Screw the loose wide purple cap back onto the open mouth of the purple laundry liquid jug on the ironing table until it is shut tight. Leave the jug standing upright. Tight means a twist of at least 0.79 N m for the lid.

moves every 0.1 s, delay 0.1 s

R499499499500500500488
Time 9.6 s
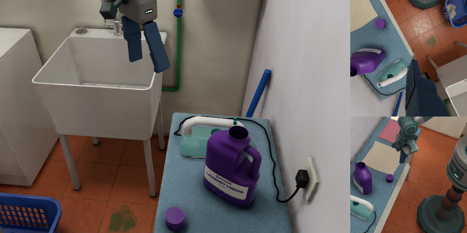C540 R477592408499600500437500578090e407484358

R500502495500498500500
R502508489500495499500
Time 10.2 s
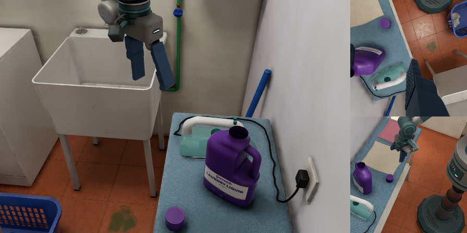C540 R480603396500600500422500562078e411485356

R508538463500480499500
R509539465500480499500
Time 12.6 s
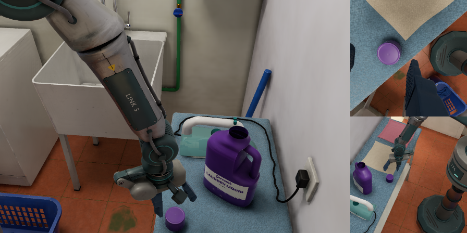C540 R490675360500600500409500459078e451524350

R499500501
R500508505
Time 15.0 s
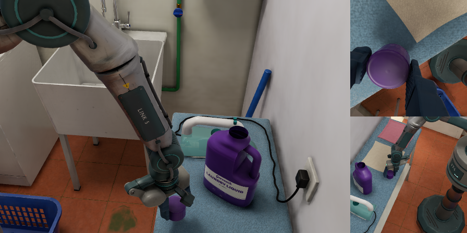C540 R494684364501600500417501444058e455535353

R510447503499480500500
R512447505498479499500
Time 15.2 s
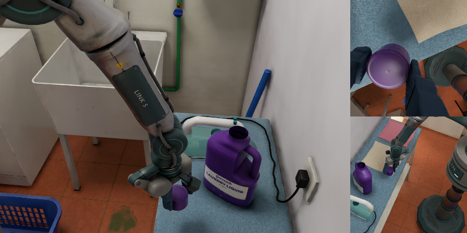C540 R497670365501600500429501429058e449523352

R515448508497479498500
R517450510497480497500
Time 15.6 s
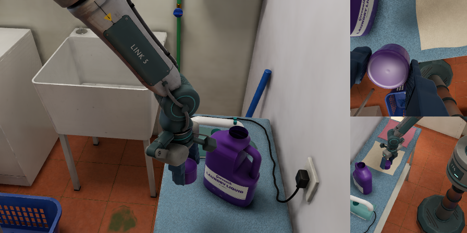C540 R503651368505600498451500413058e443513352

R527456517498480497500
R529459520499480496500
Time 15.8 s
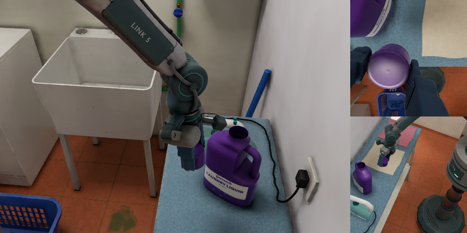C540 R511639373508600497469500405058e440508353

R533465523499480496500
R535470526499481496500
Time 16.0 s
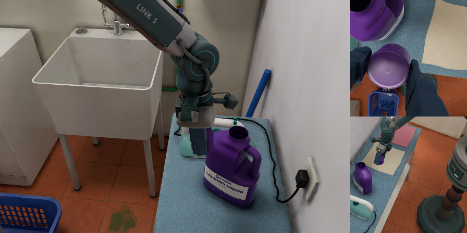C540 R516633376511599498480500402058e439508353

R536478527500482496500
R534485526501483496500
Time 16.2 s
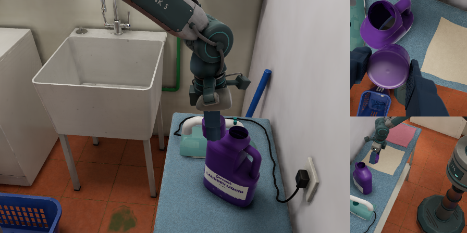C540 R526627384514599499498500400058e441512356

R527491520501487496500
R518495514500491497500
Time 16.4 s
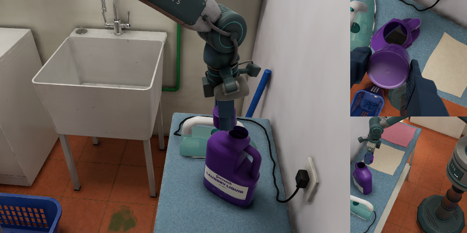C540 R533625388516599501509500400058e443516357

R508497508500495498500
hold
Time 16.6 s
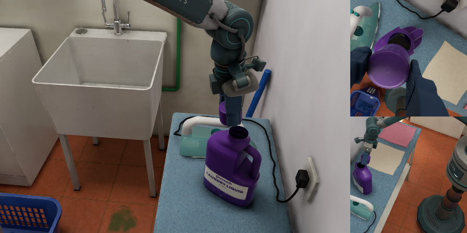C540 R536625390517599502513500401058e444518358

R498499500
hold
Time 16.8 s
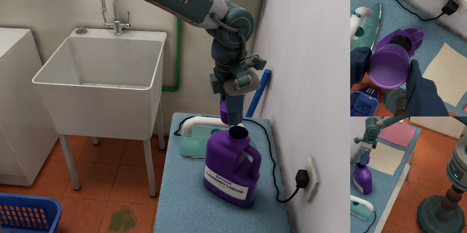C540 R536625390517598502513500401058e444517358

hold
hold
R503503499501504505500
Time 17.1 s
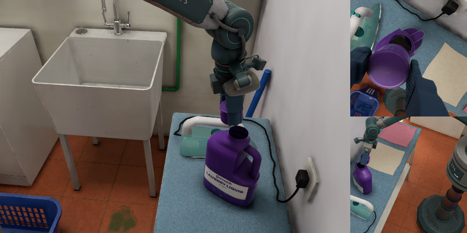C540 R536625390517598502513500401058e444518358

R508507498502507508500
R510509499502505506500
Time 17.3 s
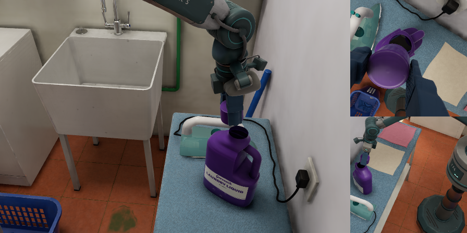C540 R537626390513599502509501400058e448524358

R508507500
R505503500
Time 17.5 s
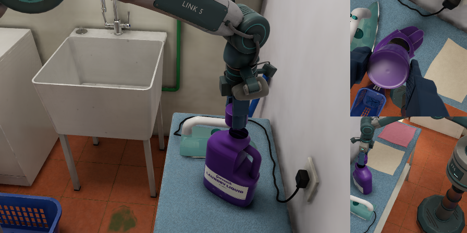C540 R539628390509600503506503400058e449526358

R503500500
R502500500
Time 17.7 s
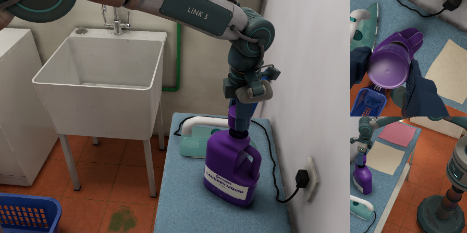C540 R541629390509600503506503400058e451529358

R501501500
R500502500500500502500
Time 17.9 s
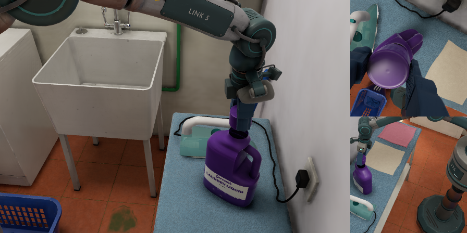C540 R542629390509599503506503400058e451530358

R499502500500500504500
R499504500500500506500
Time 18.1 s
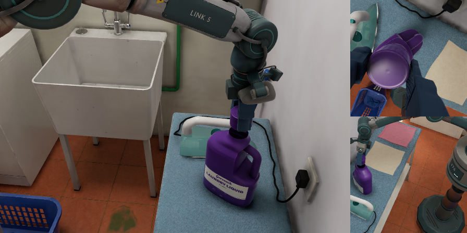C540 R542630390507600504506503400058e453533358

R499506500499500507500
R499507500498500508500
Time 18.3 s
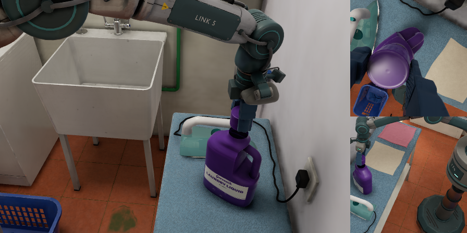C540 R542630390502600504506504400058e455539358

R498507500498500508500
R497506500
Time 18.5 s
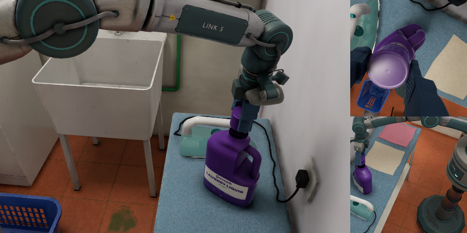C540 R542631390495600504506504400058e457549358

R496505500498501501500
hold
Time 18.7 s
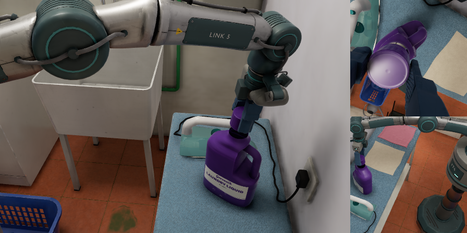C540 R542631390492600504506505400058e458551358

R497505500
hold
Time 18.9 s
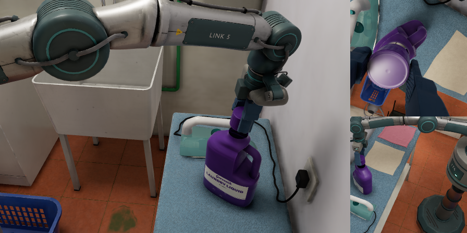C540 R542631390492600504506504400058e458552358

hold
R497498500499500498500
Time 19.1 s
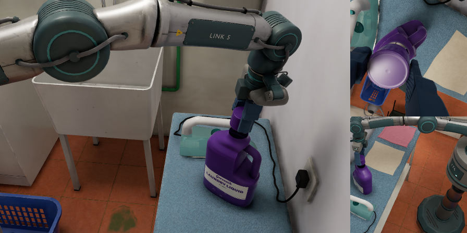C540 R542631390491600504506504400058e458552358

R496492500499500497500
R494487500499500494500
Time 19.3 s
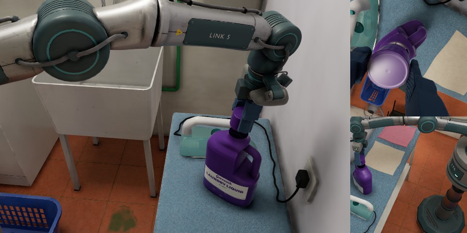C540 R542631390492600504506504400058e458551358

R490484499500500491500
R485486498501500490500
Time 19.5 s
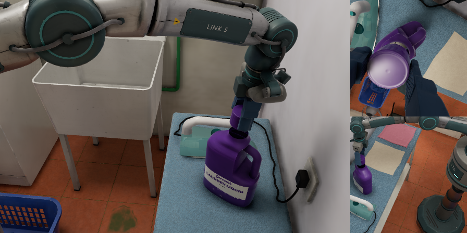C540 R541628390497600503506503400058e453536358

R483490498501500491500
R486494499500500494500
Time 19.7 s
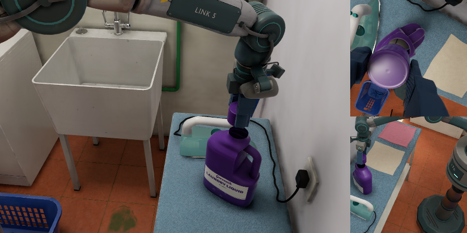C540 R539626390503600503506503400058e451530358

R490497500500500497500
R494499500
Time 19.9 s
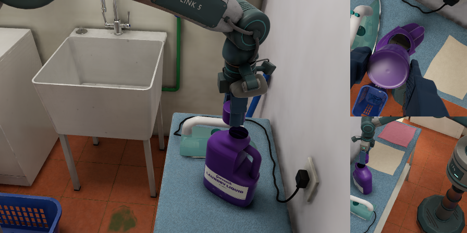C540 R536625390509600504506503400058e447521357

hold
hold
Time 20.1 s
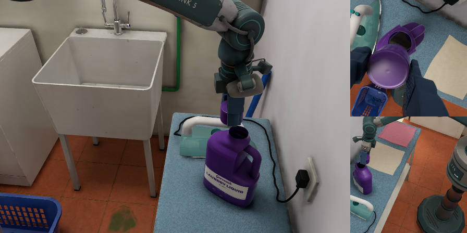C540 R535625390509599504506503400058e447521357

hold
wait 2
R498498500
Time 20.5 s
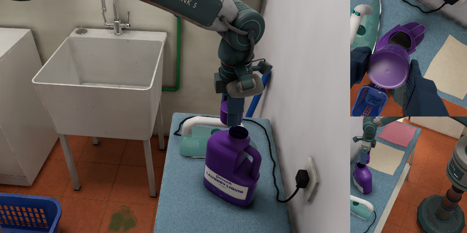C540 R535625389509600504506503400058e447521357

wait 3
R504502501498500495500
R510507502497500491500
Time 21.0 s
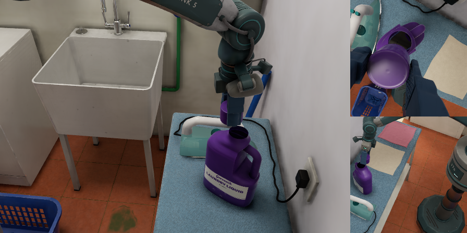C540 R535625389509600504506503400058e447521357

R510508502
R508506501
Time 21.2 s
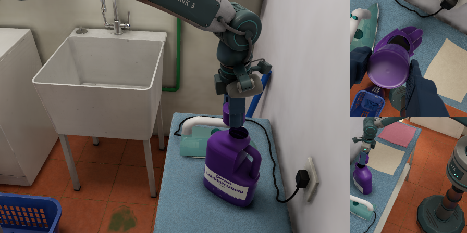C540 R538627390516599501506500400058e447522359

R507503500500500499500
R504502500
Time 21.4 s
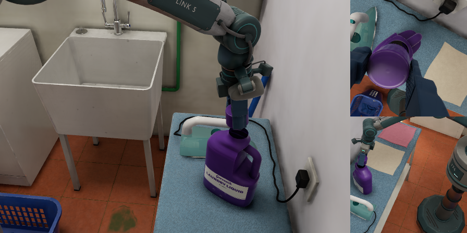C540 R540628390517599501506500400058e448524359

R502500500
R501500500
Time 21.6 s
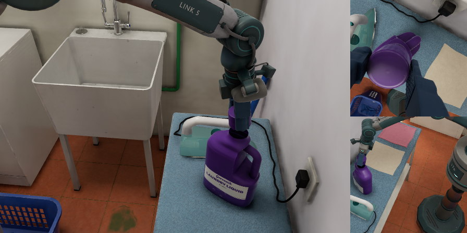C540 R541629390517599501506500400058e448525359

R500501500500500502500
R499503500500500504500
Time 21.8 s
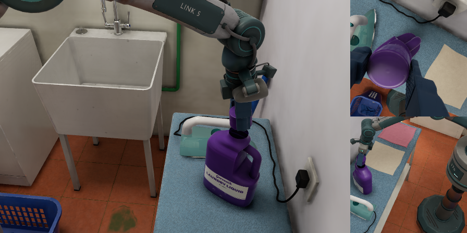C540 R542629390517599501506500400058e449525359

R499504500500500506500
R498504499499501507500
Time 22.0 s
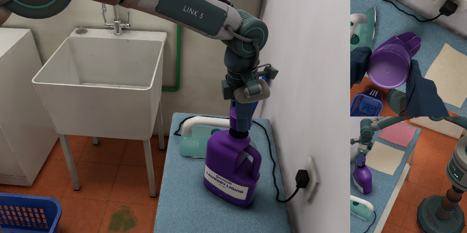C540 R542630390513599501507500400058e451530359

R498503499499501508500
R498502500500500508500
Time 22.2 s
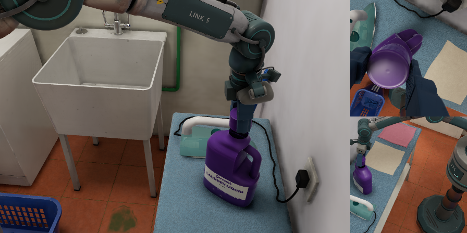C540 R542631390508600501506500400058e452533359

R498501500500500506500
R497500500
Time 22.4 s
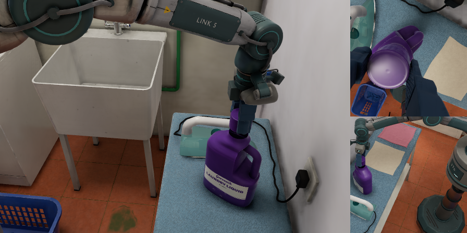C540 R542632390502600500506500400058e454539359

hold
hold
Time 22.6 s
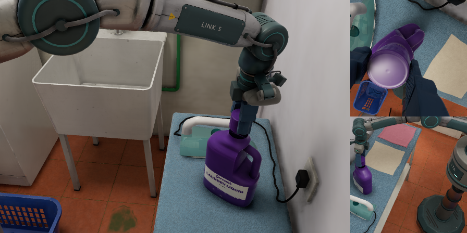C540 R542632390499600500506500400058e455541359

hold
hold
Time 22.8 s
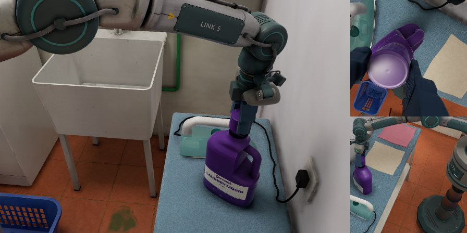C540 R542632390500600500506500400058e455541359

hold
R497499500
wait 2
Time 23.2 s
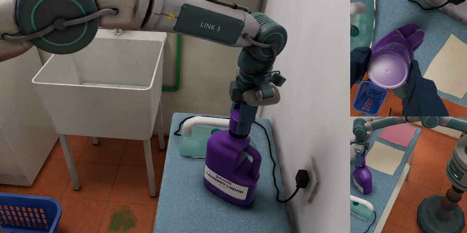C540 R542633390500600500506500400058e455541359

hold
R498504499
R497510499
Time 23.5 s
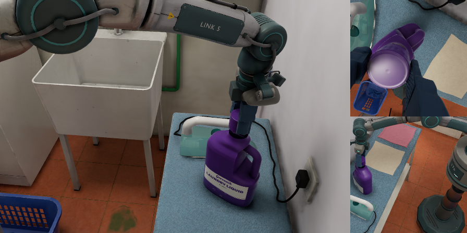C540 R542633390500600500506500400058e455541359

R497513499
R498512499499500499500
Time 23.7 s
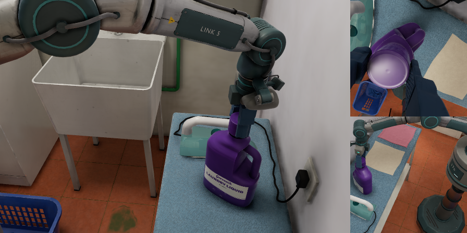C540 R541636390500600500506500400058e455542359

R498511498498500499500
R498510498498501500500
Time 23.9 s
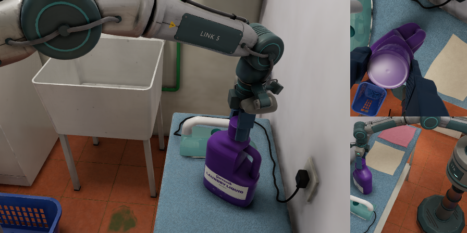C540 R542638390500600500506500400058e456543360

R496511496496506500500
R494512496496514500500
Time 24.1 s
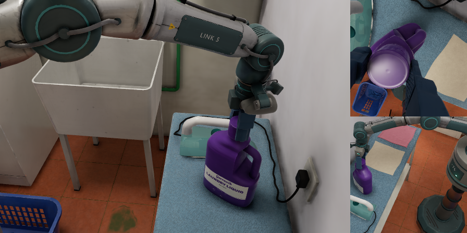C540 R542638390500600500504500400058e456544360

R491513497496524500500
R488513498496531501500
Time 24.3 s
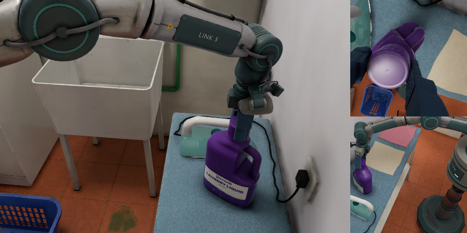C540 R541638390500600500491500400058e456544360

R487513499496535501500
R487513500496536502500
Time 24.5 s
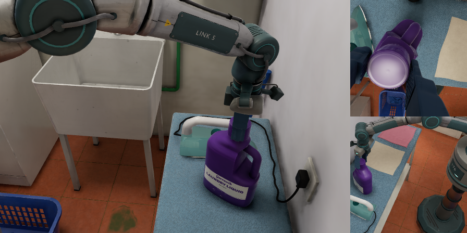C540 R539638390500600500467500405058e455542360

R487513502497537502500
R487513503497537503500
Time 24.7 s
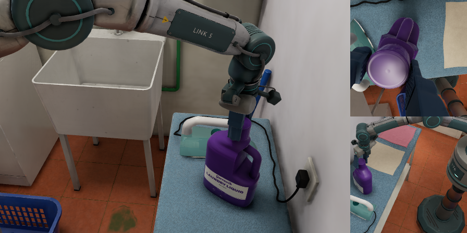C540 R537638392500600500438500422058e454539361

R488513504497537503500
R488513506498537504500
